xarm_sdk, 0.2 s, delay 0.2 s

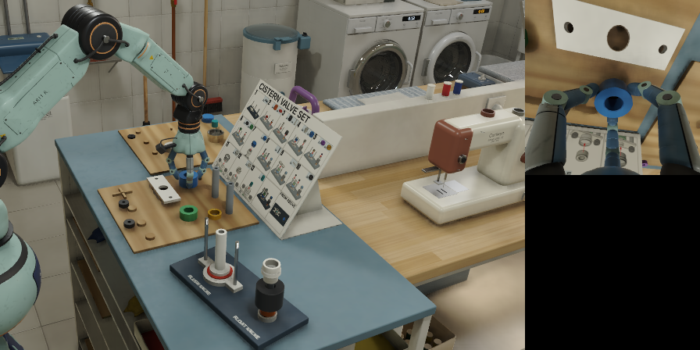R 528 186 38, 0 0 -100, 28 96 0, 47, tips 0 -31 146, 28 16 146, -28 16 146. Base. Camera -4 -1266 902, 41 78 -48, 90 -43 6
arm.set_servo_cartesian([528.0, 185.8, 37.6, 179.7, 0.0, 163.9])
arm.set_gripper_position(281)
arm.move_thumb(0.0, -30.5, 146.4)
arm.move_index(27.6, 16.4, 146.2)
arm.move_middle(-27.6, 16.0, 146.1)
base.move(0.0, 0.0, 0.0)

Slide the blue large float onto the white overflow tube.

arm.set_servo_cartesian([529.1, 187.1, 81.7, 179.8, -0.1, 163.9])
arm.set_gripper_position(192)
arm.move_thumb(0.0, -18.0, 142.1)
arm.move_index(11.5, 6.6, 139.5)
arm.move_middle(-12.3, 6.6, 139.6)
base.move(0.0, 0.2, 0.0)
